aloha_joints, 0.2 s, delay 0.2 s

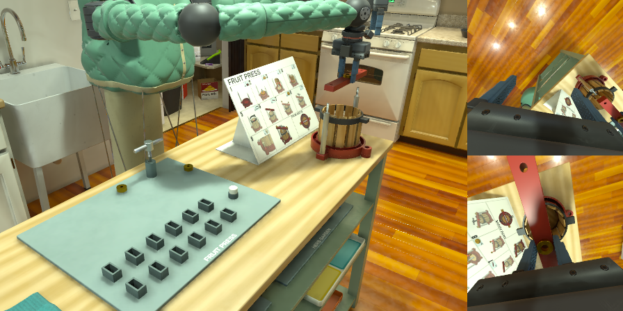R joints 95 10 -91 74 -86 91 -26, 872 138 255, 0 0 -100, 100 0 0, 32. L joints 97 61 -81 91 93 -105 61, 810 493 362, 0 0 -100, 51 -86 0, 110. Torso joints 698. Base. Camera 1397 -1096 615, -57 69 -45, 77 63 0
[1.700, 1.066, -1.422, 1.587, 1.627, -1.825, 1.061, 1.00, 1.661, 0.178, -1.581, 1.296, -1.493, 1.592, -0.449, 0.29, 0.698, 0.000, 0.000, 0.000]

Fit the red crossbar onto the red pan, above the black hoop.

[1.699, 1.069, -1.422, 1.588, 1.627, -1.824, 1.060, 1.00, 1.630, 0.181, -1.599, 1.303, -1.517, 1.564, -0.438, 0.00, 0.699, 0.000, 0.000, 0.000]
